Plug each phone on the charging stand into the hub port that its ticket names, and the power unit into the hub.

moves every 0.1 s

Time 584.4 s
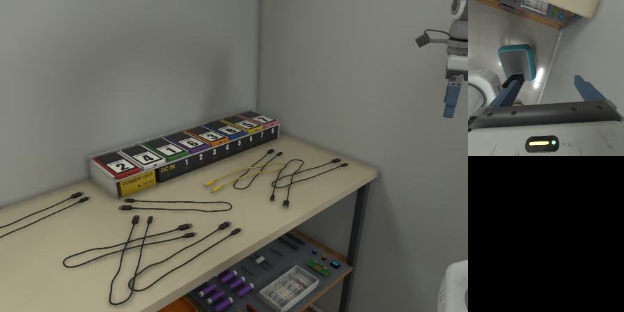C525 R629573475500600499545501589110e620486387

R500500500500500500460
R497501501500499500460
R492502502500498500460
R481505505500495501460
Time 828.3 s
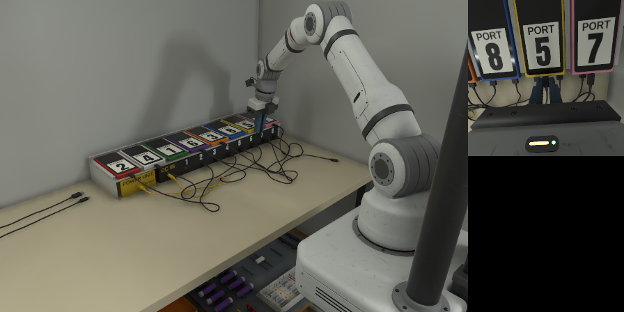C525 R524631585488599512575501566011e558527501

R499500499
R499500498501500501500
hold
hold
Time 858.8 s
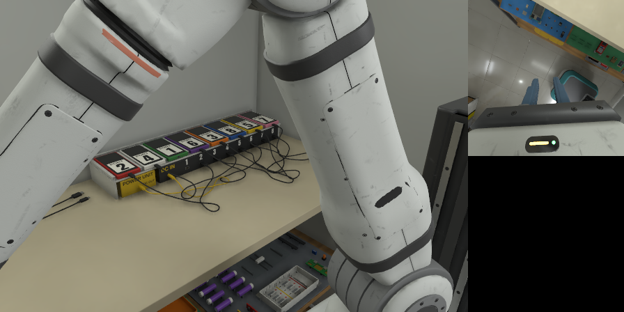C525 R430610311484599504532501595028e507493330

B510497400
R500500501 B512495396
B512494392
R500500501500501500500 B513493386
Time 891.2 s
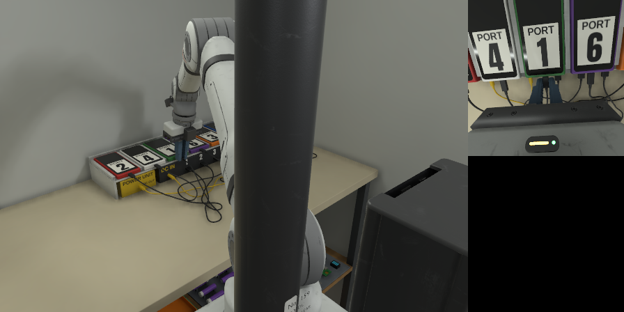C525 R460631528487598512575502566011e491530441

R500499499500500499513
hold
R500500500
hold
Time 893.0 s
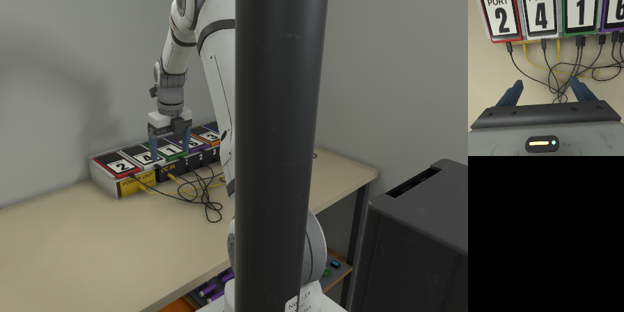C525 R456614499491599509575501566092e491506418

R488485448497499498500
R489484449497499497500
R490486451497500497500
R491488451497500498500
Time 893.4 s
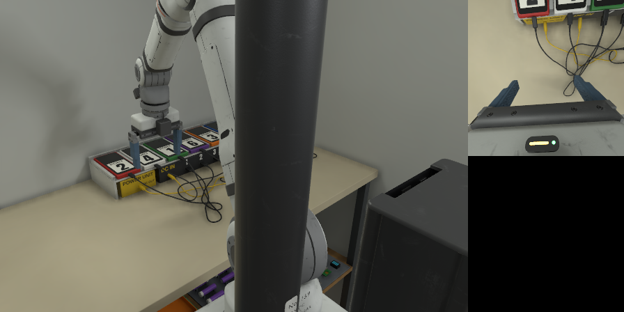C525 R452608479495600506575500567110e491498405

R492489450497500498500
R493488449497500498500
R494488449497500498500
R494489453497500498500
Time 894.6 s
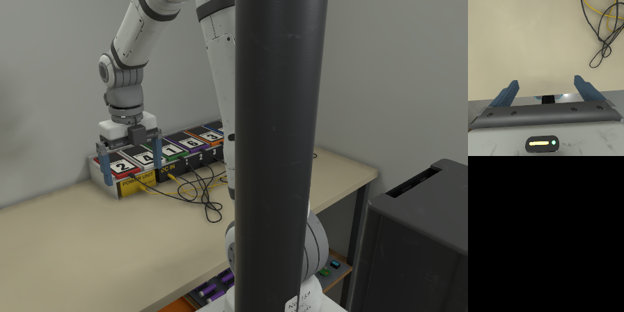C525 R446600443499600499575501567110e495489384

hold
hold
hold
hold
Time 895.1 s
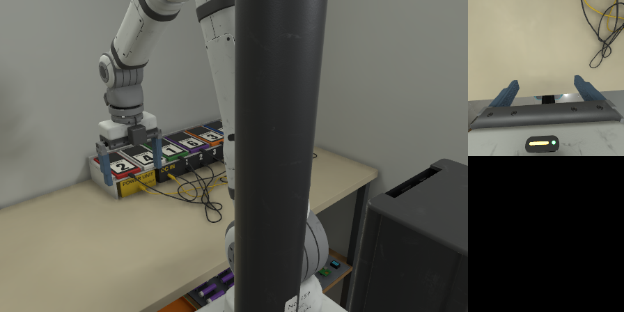C525 R446600443499600499575501567110e495489384

R500500500
done
